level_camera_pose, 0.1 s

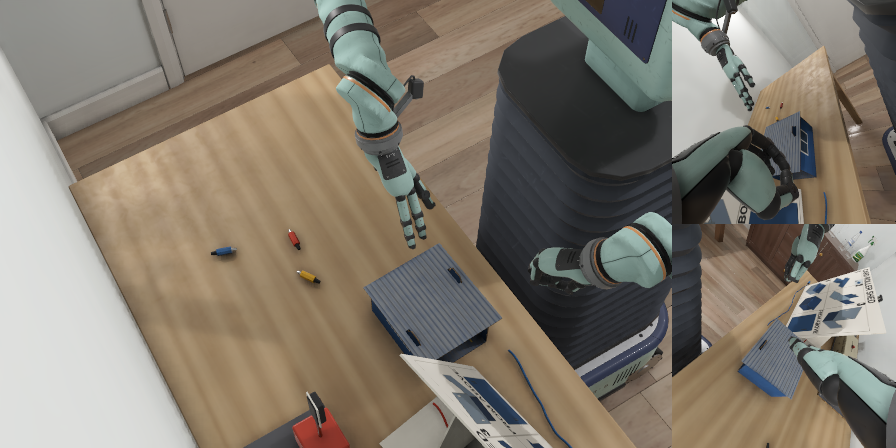R 18 1068 748, -13 95 28, 38 31 -87, 24, tips 46 87 62, 22 121 81, 3 127 89. L 240 1099 596, 1 100 -1, 92 -1 -40, 0, tips 14 -34 90, 16 -45 91, 5 -37 59. Base. Camera 2042, -5 84 55, 100 6 0
R504767437487595528538531413024t500500500i500500500m500500500 L560775399501600499592499460000t500500500i500500500m500500500 B500500500

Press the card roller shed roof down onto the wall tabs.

R503766440487595528538531413024t499501500m500503497 L560775399501600499592499461004t500508501i498492500m500501503
